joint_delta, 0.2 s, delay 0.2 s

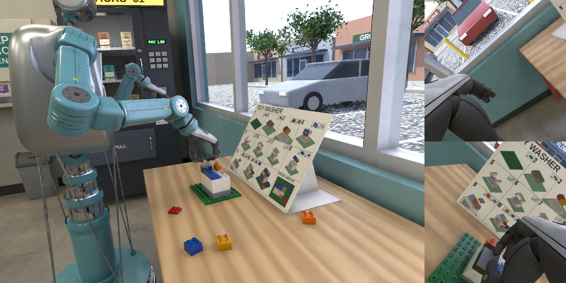R joints -17 56 3 120 36 -55 38, 386 -385 104, -3 10 -99, 99 -13 -4, 3, tips 18 33 106, 18 59 108, 6 44 74. L joints 18 -7 -27 137 -19 -115 14, 396 104 242, 0 0 -100, -100 0 0, 96, tips 15 12 123, 21 -106 124, 4 -106 125. Torso joints 318. Base. Camera 24 -1159 385, 44 87 -24, 88 -47 -7

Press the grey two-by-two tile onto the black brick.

R509491471512429496489499t500501500i500501500m500500500 B500500500
